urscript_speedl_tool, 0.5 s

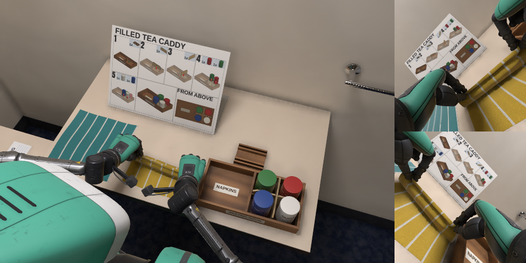R -27 1012 546, 10 94 32, 8 -33 94, 0, tips 16 37 125, 25 48 125, 7 49 126, -10 43 56, -22 42 51. L -199 1013 612, 10 94 32, -47 33 -82, 0, tips 15 -39 126, 25 -49 125, 6 -50 125, -11 -43 56, -22 -42 51. Base. Camera 1072, 0 82 57, 100 0 0

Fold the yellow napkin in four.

speedl(in_tool([-0.014, 0.064, -0.011, 0.05, 0.01, 0.00]), a=5) # right
rq_move(254) # right
set_thumb([0.000, 0.000, 0.000]) # right
set_index([0.000, 0.000, 0.000]) # right
set_middle([0.000, 0.000, 0.000]) # right
set_ring([0.000, 0.000, 0.000]) # right
set_little([0.000, 0.000, 0.000]) # right
speedl(in_tool([-0.014, -0.069, -0.013, -0.05, 0.00, 0.00]), a=5) # left
rq_move(255) # left
set_thumb([0.000, 0.000, 0.000]) # left
set_index([0.000, 0.000, 0.000]) # left
set_middle([0.000, 0.000, 0.000]) # left
set_ring([0.000, 0.000, 0.000]) # left
set_little([0.000, 0.000, 0.000]) # left
set_base([0.000, 0.000, 0.000])
